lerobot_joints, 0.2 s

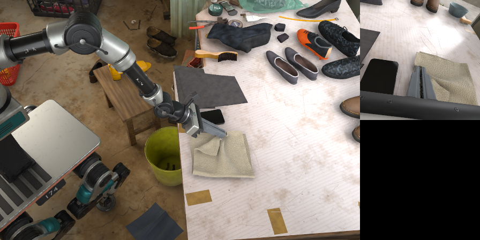R joints 36 75 -15 76 1 -22 5, 552 -567 588, 50 -62 -60, -68 -71 17, 4. Torso joints 41. Camera -86 -900 1652, 44 38 -81, 65 -76 1
{"j1.pos": 35.5, "j2.pos": 75.0, "j3.pos": -14.8, "j4.pos": 76.4, "j5.pos": 1.3, "j6.pos": -22.1, "j7.pos": 4.8, "grip.pos": 3, "t1.pos": 41.5}

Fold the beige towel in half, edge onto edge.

{"j1.pos": 36.0, "j2.pos": 73.8, "j3.pos": -13.9, "j4.pos": 79.7, "j5.pos": -0.6, "j6.pos": -24.6, "j7.pos": 4.7, "grip.pos": 4, "t1.pos": 41.5}
